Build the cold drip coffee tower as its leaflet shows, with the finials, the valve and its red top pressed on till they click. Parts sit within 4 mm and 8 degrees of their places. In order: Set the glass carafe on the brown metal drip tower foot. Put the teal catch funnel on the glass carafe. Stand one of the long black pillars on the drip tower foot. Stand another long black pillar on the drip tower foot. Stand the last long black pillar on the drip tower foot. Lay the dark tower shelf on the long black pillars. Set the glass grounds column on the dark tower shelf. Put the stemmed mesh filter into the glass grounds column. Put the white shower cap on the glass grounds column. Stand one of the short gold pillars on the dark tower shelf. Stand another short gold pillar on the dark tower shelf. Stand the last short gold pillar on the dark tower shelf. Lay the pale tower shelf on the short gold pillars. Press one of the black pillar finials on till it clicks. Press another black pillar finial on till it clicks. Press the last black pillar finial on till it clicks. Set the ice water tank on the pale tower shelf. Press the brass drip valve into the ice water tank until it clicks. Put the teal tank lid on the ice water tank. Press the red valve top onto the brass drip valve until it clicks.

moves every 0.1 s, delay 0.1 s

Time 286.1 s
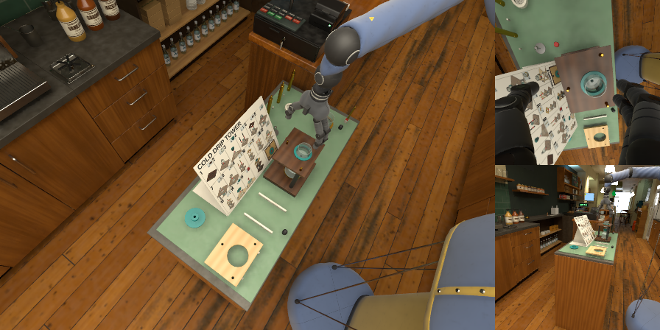C562 R567692394501600500564500423134t500421677i515577678m485577678e659568431

R486504536501493501500t500506500i500488500m500488500e500501500
R487503535501493501500t500506500i500487500m500487500
R487503535501493501500t500507500i500487500m500487500
R487505533501493500500t500508500i500488500m500488500
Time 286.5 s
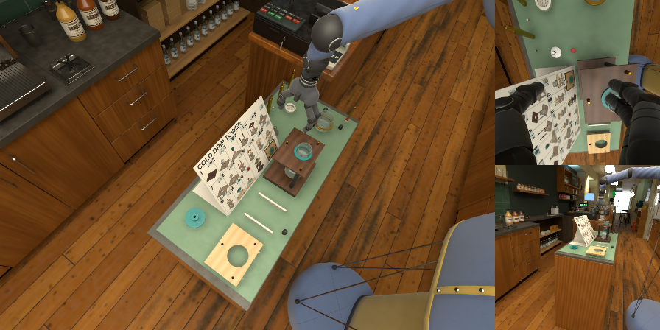C562 R561694411500600500572500431111t500429677i515563678m485563678e659569431

R488507531501494500500t500508500i500487500m500487500
R489511529501494501500t500508500i500487498m500487498
R491516526500494501500t500509500i500488493m500488493
R491521524501494501500t500510500i500488487m500488487e489512499
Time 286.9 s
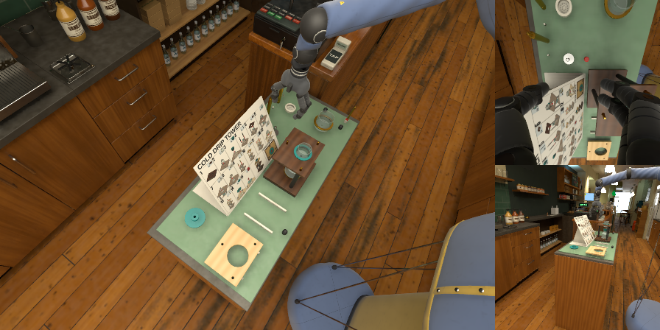C562 R556699426500600500579500439087t500438676i515548677m485548677e656571431

R492528519501496501500t500510500i500488485m500488485e486513498
R494539514t500510499i500489489m500489489
R496546510t500512491i500489494m500489494
R499550504t500512487i500491498m500491498
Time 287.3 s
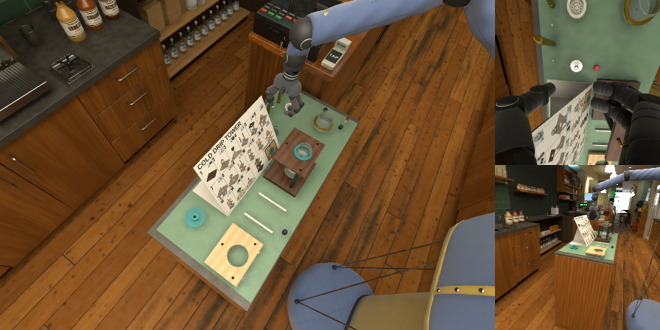C562 R553714434501600499582499443059t500451676i515532661m485532661e650577430

R501548500t500512484i500494499m500494499
R502546498t500511489i500497500m500497500
R501540497t500509494e488525497
R500528497t500507499
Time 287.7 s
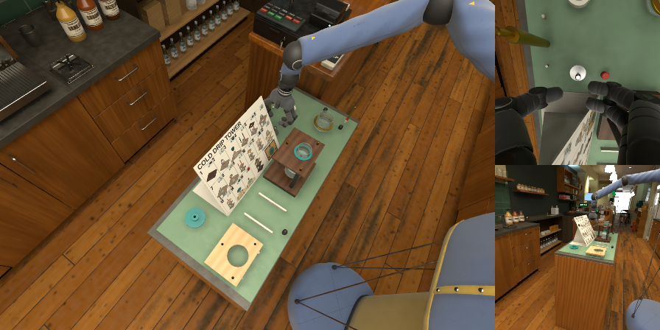C562 R553736436501600500582499443036t500467659i515525660m485525660e645590430

R500516497t500505500
R501506498t500500502
R501500499t500503500
R501498499t500502500
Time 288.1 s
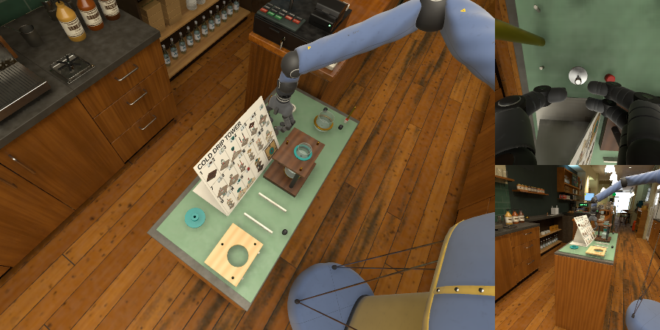C562 R553743435500600500582500443031t500471659i515525660m485525660e643595429

hold
hold
R500508498
R500517498
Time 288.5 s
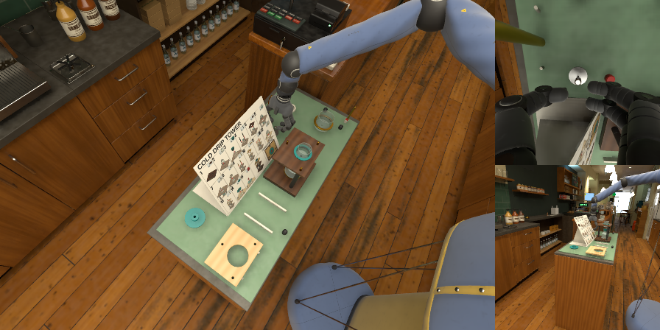C562 R553743435500600500582500442029t500474659i515525660m485525660e643595429

R500519499
R500516499
R500508498
hold
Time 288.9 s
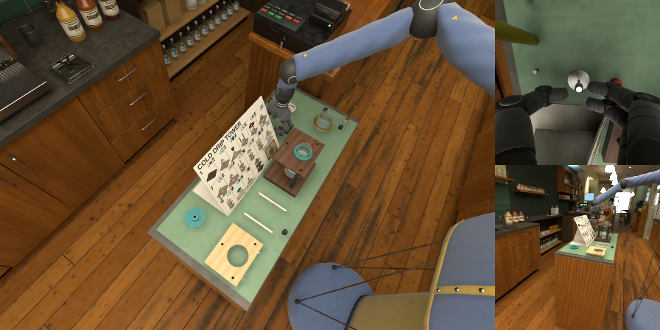C562 R553751436500600500582500442029t500474659i515525660m485525660e641600428

R501498498
Rt500504500i500496500m500496500
Ri500495500m500495500
Rt500504500i500495500m500495500
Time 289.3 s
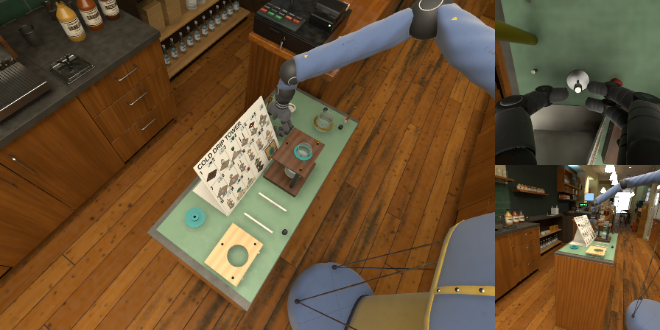C562 R553752435500600500582500442025t500475659i515523660m485523660e641601428

Rt500503500i500495500m500495500
Rt500503500i500495500m500495500
Rt500503500i500495500m500495500
Rt500504500i500495500m500495500
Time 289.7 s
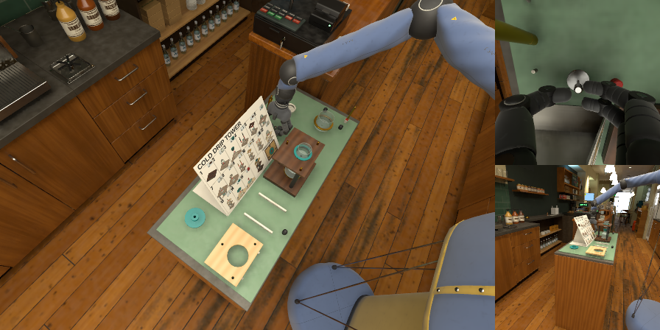C562 R553752435500600500582500443015t500479659i515517660m485517660e641601428

Rt500504500i500495500m500495500
Rt500504500i500495500m500495500
Rt500504500i500495500m500495500
Rt500499500i500501500m500495500
